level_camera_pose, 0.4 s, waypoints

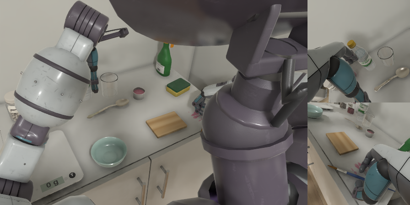R 264 631 698, -9 98 -19, -91 0 42, 12, tips 24 36 133, 26 81 135, 8 54 93. L -184 458 668, 0 100 0, 55 0 -84, 119, tips 21 14 152, 30 -130 154, 6 -130 154. Camera 639, 5 64 77, 100 -8 0
R566658424491598481409500542012t500500500i500500500m500500500 L454614417500600500555500416119t500500500i500500500m500500500

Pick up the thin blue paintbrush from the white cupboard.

R566661425491598481409500542011t500499500i500501500m500499500
